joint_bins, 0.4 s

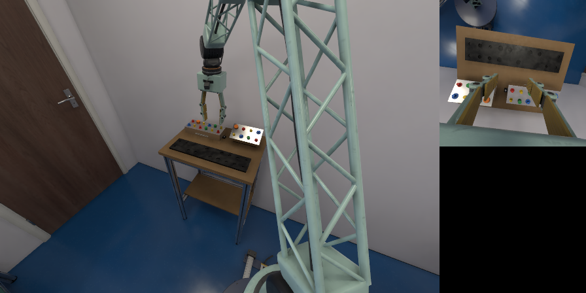R joints 5 30 94 0 55 40, 807 -68 1088, 1 0 -100, 70 71 1, 88. Torso joints 82. Base. Head -21 39. Camera 59 179 1523, 72 -28 -63, -36 -93 0

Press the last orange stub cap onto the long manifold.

128 128 129 128 127 128 130 128 128 128 128 128 128
